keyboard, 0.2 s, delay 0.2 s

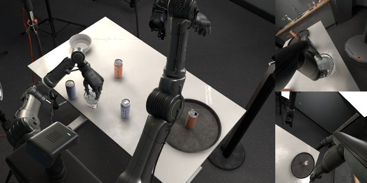R 236 839 904, 0 100 0, 67 0 74, 114, tips 18 -13 147, 25 124 148, 5 125 149, -15 125 145, -33 123 122. L -180 1439 1057, -6 99 -8, -81 0 59, 24, tips 17 -27 148, 18 -85 149, 8 -52 86, -11 -48 77, -26 -47 69. Camera 1534, 4 80 60, 100 -5 0

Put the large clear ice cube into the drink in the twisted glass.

L> r14 x1 middle 0 0 2 little 0 1 1
